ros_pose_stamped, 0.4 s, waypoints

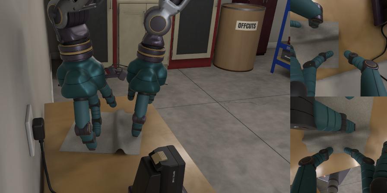R 672 226 889, 12 7 -99, 44 -90 -1, 42, tips 0 -37 232, 37 164 207, 0 33 234, -37 164 207. L 719 403 927, -14 -5 -99, -44 90 2, 41, tips 0 37 232, 37 -165 206, 0 -33 235, -37 -165 206. Camera 271 975 1389, 41 -81 -42, -88 -46 4
right_pose: {position: {x: 0.6720, y: 0.2260, z: 0.8892}, orientation: {x: -0.972, y: -0.222, z: -0.067, w: 0.020}}
right_gripper: {position: 0.0418}
right_thumb: {thumb_x: 0.0000, thumb_y: -0.0367, thumb_z: 0.2317}
right_index: {index_x: 0.0368, index_y: 0.1639, index_z: 0.2069}
right_middle: {middle_x: 0.0000, middle_y: 0.0334, middle_z: 0.2342}
right_ring: {ring_x: -0.0368, ring_y: 0.1639, ring_z: 0.2069}
left_pose: {position: {x: 0.7187, y: 0.4035, z: 0.9274}, orientation: {x: 0.223, y: -0.972, z: 0.008, w: 0.073}}
left_gripper: {position: 0.0415}
left_thumb: {thumb_x: 0.0000, thumb_y: 0.0366, thumb_z: 0.2319}
left_index: {index_x: 0.0368, index_y: -0.1648, index_z: 0.2062}
left_middle: {middle_x: 0.0000, middle_y: -0.0332, middle_z: 0.2346}
left_ring: {ring_x: -0.0368, ring_y: -0.1648, ring_z: 0.2062}

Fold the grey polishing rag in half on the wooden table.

right_pose: {position: {x: 0.6613, y: 0.2213, z: 0.8853}, orientation: {x: -0.972, y: -0.223, z: -0.067, w: 0.023}}
right_gripper: {position: 0.0427}
right_thumb: {thumb_x: 0.0000, thumb_y: -0.0369, thumb_z: 0.2317}
right_index: {index_x: 0.0369, index_y: 0.1641, index_z: 0.2072}
right_middle: {middle_x: 0.0000, middle_y: 0.0338, middle_z: 0.2351}
right_ring: {ring_x: -0.0369, ring_y: 0.1641, ring_z: 0.2072}
left_pose: {position: {x: 0.7223, y: 0.4001, z: 0.9268}, orientation: {x: 0.223, y: -0.972, z: 0.008, w: 0.074}}
left_thumb: {thumb_x: 0.0000, thumb_y: 0.0366, thumb_z: 0.2324}
left_index: {index_x: 0.0369, index_y: -0.1647, index_z: 0.2063}
left_middle: {middle_x: 0.0000, middle_y: -0.0333, middle_z: 0.2343}
left_ring: {ring_x: -0.0369, ring_y: -0.1647, ring_z: 0.2063}
